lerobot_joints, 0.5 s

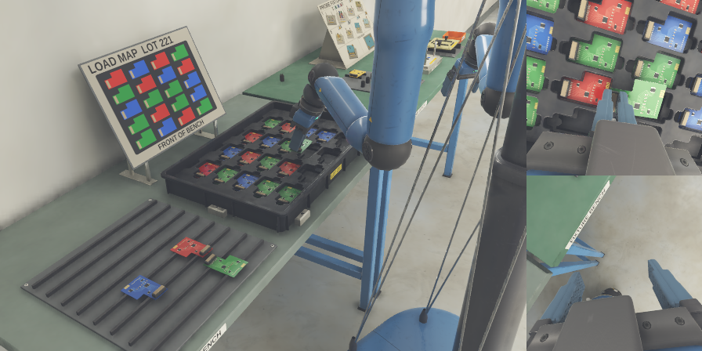R joints 51 -11 121 10 -86 -23, 341 -474 114, 39 -20 -90, -45 -89 0, 94. L joints -19 -5 111 -14 -90 41, 456 141 84, 33 14 -93, 41 -91 0, 10. Torso joints 799. Base. Camera -486 962 729, 69 -51 -51, -62 -79 -4
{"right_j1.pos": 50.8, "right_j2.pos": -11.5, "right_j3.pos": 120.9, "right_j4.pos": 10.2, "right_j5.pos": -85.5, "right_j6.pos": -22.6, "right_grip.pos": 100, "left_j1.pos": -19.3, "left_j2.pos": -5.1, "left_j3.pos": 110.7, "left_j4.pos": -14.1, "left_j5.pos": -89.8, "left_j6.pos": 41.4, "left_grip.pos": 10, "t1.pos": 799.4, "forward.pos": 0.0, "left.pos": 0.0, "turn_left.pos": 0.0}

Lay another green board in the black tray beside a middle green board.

{"right_j1.pos": 50.9, "right_j2.pos": -11.5, "right_j3.pos": 120.9, "right_j4.pos": 10.2, "right_j5.pos": -85.5, "right_j6.pos": -22.7, "right_grip.pos": 100, "left_j1.pos": -23.3, "left_j2.pos": -3.7, "left_j3.pos": 106.2, "left_j4.pos": -13.6, "left_j5.pos": -86.1, "left_j6.pos": 41.6, "left_grip.pos": 0, "t1.pos": 799.4, "forward.pos": -0.1, "left.pos": -0.1, "turn_left.pos": 0.0}
